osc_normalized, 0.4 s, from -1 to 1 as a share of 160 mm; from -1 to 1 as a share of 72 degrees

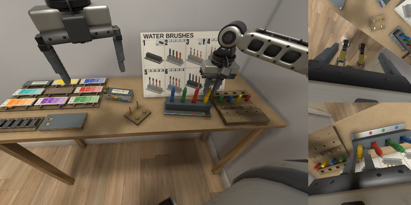R 383 -398 119, 0 0 -100, 45 89 0, 22. L 403 -15 292, 0 0 -100, 0 -100 0, 110. Camera 114 -33 447, 65 -29 -71, -41 -91 0

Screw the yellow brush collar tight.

[0.000, 0.000, 0.000, -0.001, -0.003, 0.501, 0.60, 0.000, 0.000, 0.000, 0.000, 0.000, 0.000, -1.00]
